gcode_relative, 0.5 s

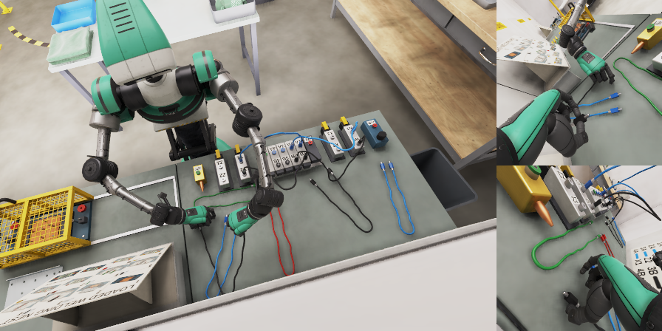R 586 25 12, 25 6 -97, -23 97 -1, 44, tips 15 6 120, 15 87 121, 7 43 74, -10 40 66, -21 39 59. L 679 185 150, 14 0 -99, 4 100 0, 3, tips 18 -34 106, 19 -58 107, 7 -45 63, -10 -43 56, -22 -42 51. Base. Camera 888 234 992, -46 3 -89, 25 96 -9

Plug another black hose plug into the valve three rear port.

T1 G91 G1 X-2.5 Y12.7 Z-0.2 A0.0 B0.0 C0.0 S43.9
T2 G91 G1 X0.0 Y0.0 Z0.0 A0.0 B0.0 C0.0 S0.0
